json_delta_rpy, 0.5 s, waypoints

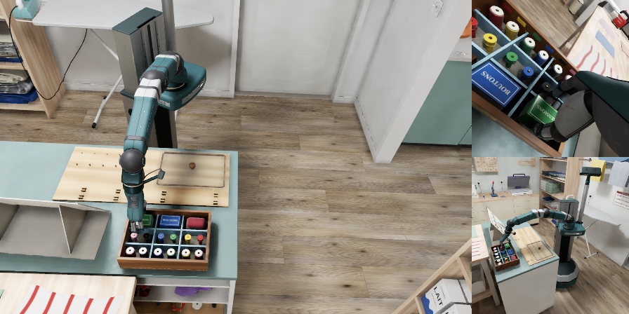R 380 -670 63, -9 18 -98, 41 -89 -20, 37, tips 15 20 124, 21 71 125, 4 72 125. Base. Camera 926 -1154 1133, -27 62 -73, 89 46 6

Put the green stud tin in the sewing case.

{"arm": {"position": {"x": 0.0, "y": -0.1, "z": -0.2}, "rotation": {"roll": 0.1, "pitch": -0.1, "yaw": 0.0}, "grip": 0.45, "thumb": {"thumb_x": 0.0, "thumb_y": -3.3, "thumb_z": 0.2}, "index": {"index_x": -0.4, "index_y": 3.3, "index_z": 0.0}, "middle": {"middle_x": 0.0, "middle_y": 3.0, "middle_z": 0.0}}, "base": {"forward": 0.2, "left": 0.0, "turn_left": 0.0}}
